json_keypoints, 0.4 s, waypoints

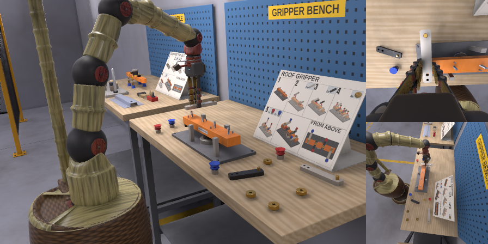R 561 255 144, -1 0 -100, -1 -100 0, 28. Base. Camera -117 -1114 521, 39 88 -29, 90 -43 -8
{"arm": {"points": [561.5, 255.1, 264.4, 560.7, 279.2, 144.5, 560.4, 231.7, 144.3]}, "base": [0.0, 0.0, 0.000]}

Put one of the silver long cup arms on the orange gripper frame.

{"arm": {"points": [560.5, 255.2, 240.9, 559.7, 274.0, 120.9, 559.5, 237.0, 120.8]}, "base": [0.3, 0.3, 0.000]}
